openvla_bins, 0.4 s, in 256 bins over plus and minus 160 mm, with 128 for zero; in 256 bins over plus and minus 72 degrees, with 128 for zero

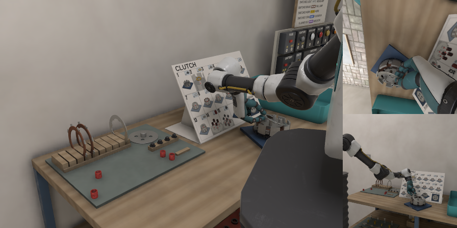R 328 2 1112, 90 27 35, -37 89 25, 1, tips 15 39 124, 24 56 125, 8 56 125, -10 43 56, -22 42 51. Base. Camera 512, -1 -93 -37

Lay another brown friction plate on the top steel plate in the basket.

104 115 116 128 128 128 19 128 127 128 128 128 128 128 129 128 128 127 130 128 127 129 128 128 128
